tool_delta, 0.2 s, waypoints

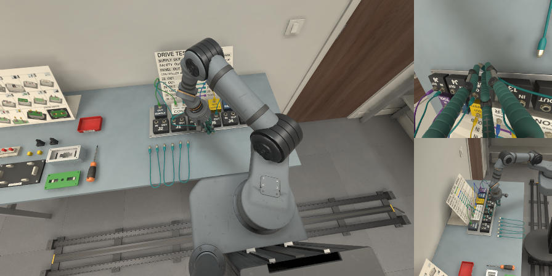R 18 840 493, 33 94 -4, -69 21 -69, 17. Base. Head -8 62. Camera 908, 0 88 47, 100 0 0

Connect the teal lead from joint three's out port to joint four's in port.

R513471491483476513483 B500500500 E499500
